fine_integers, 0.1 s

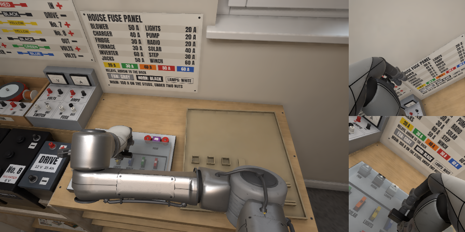R 589 4 142, 0 0 -100, 99 -11 0, 9, tips 16 38 134, 25 63 135, 6 63 135, -11 46 60. L 688 71 619, 0 0 -100, -100 0 0, 104, tips 9 10 133, 25 -112 135, 7 -113 135, -11 -113 131. Base. Camera 257 -187 711, 65 4 -76, 2 -100 -3
58938,381,14194,23368,20975,-26,916,1647,3772,13376,2520,6299,13537,619,6319,13481,-1110,4628,6017,68847,7061,61868,22212,-22208,-37,10370,877,991,13309,2490,-11247,13484,651,-11255,13531,-1135,-11324,13128,0,0,0

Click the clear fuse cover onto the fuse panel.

58260,1918,13500,23367,20995,-11,0,1448,5275,12874,2373,5419,13233,657,5688,13196,-1106,4547,6084,68831,7032,61889,22210,-22211,-33,10370,877,991,13309,2491,-11247,13485,652,-11255,13531,-1135,-11324,13129,-5,2,1
